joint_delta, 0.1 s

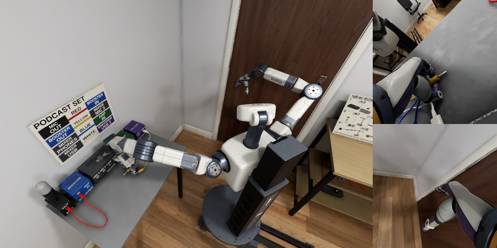R joints -10 127 30 102 112 -64 31, 516 -341 232, 0 0 -100, 100 0 0, 96, tips 15 -12 123, 21 106 124, 4 106 125, -13 107 122, -28 104 102. L joints -36 125 -8 66 -37 101 2, 361 609 -5, 0 0 -100, 87 49 0, 15, tips 18 -26 106, 18 -67 107, 7 -44 74, -10 -40 66, -21 -39 60. Torso joints 429. Base. Camera -331 564 939, 66 -33 -68, -45 -89 0

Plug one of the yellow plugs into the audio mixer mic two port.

R499501501499501500500500 L495500502498501499499496t500495501i500503502m500500500r500500500l500500500 B500500500
